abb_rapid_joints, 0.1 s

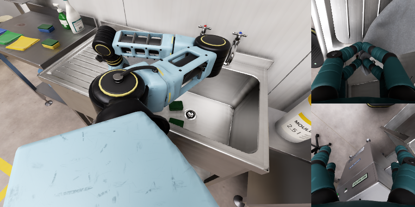R joints 145 54 -126 110 -59 91 136, 418 -243 1168, 0 0 -100, 0 100 0, 112, tips 19 -66 131, 19 66 131, -19 66 131, -19 -66 131. L joints 85 15 95 137 112 92 -105, 103 552 998, 14 22 -96, 66 70 26, 0, tips 19 4 131, 19 -6 132, -19 -9 132, -19 8 132. Torso joints 747. Camera 78 70 1438, 20 56 -80, 94 -34 0
T_ROB_R: MoveAbsJ [144.5,54.2,-126.4,110.0,-59.2,90.8,136.1], vmax, fine, tool0;
T_ROB_R: g_MoveTo 111.7;
T_ROB_R: Set_thumb [18.6,-65.9,131.1];
T_ROB_R: Set_index [18.6,65.8,131.2];
T_ROB_R: Set_middle [-18.6,65.8,131.2];
T_ROB_R: Set_ring [-18.6,-65.8,131.2];
T_ROB_L: MoveAbsJ [84.6,14.9,95.4,136.9,111.8,91.9,-104.6], vmax, fine, tool0;
T_ROB_L: g_MoveTo 0.0;
T_ROB_L: Set_thumb [18.6,3.9,131.4];
T_ROB_L: Set_index [18.6,-6.4,132.1];
T_ROB_L: Set_middle [-18.6,-9.5,131.7];
T_ROB_L: Set_ring [-18.6,7.7,132.1];
Set_torso [747.2];

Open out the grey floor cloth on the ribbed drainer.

T_ROB_R: MoveAbsJ [144.5,54.2,-126.4,110.0,-59.2,90.7,136.0], vmax, fine, tool0;
T_ROB_R: Set_thumb [18.6,-65.8,131.2];
T_ROB_R: Set_index [18.6,65.7,131.2];
T_ROB_R: Set_middle [-18.6,65.7,131.2];
T_ROB_R: Set_ring [-18.6,-65.7,131.2];
T_ROB_L: MoveAbsJ [84.7,16.8,97.1,138.1,112.4,93.2,-107.6], vmax, fine, tool0;
T_ROB_L: Set_thumb [18.6,-10.2,123.9];
T_ROB_L: Set_index [18.6,16.0,119.5];
T_ROB_L: Set_middle [-18.6,12.5,120.8];
T_ROB_L: Set_ring [-18.6,-15.0,119.8];
